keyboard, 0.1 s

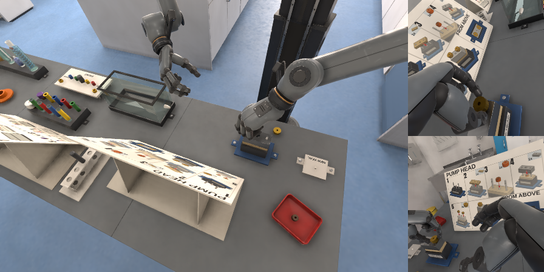R -81 449 487, 76 55 -34, -42 1 -91, 62, tips 17 7 124, 27 86 124, 6 86 124, -13 40 66. L 99 530 342, 2 100 1, 94 -2 33, 13, tips 17 -27 123, 25 -68 124, 6 -44 70, -13 -41 62. Base. Camera 1420, -7 85 53, 100 8 0

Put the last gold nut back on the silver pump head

L> z14 middle 0 0 1 ring 0 0 1
